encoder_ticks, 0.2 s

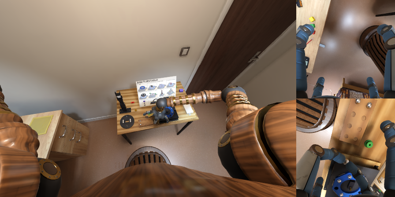R joints 51 66 -128 118 49 -67 106, 453 -130 96, 2 8 -100, 91 -41 -2, 9, tips 0 -14 162, 116 0 177, 0 15 162, -115 0 176. L joints 40 88 94 130 -87 -89 -9, 0 673 421, 0 -1 -100, 95 -32 1, 195, tips 0 110 179, 110 0 179, 0 -110 179, -110 0 179. Torso joints 517. Base. Camera 105 -8 989, 54 -7 -84, -13 -99 0
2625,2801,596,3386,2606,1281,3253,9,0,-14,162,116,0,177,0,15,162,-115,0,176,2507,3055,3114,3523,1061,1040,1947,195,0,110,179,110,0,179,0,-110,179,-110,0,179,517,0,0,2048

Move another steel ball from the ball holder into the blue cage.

2691,2867,565,3394,2650,1364,3118,0,0,-10,158,116,0,177,0,7,156,-115,0,176,2507,3055,3113,3522,1061,1040,1948,195,0,110,179,110,0,179,0,-110,179,-110,0,179,516,0,0,2048
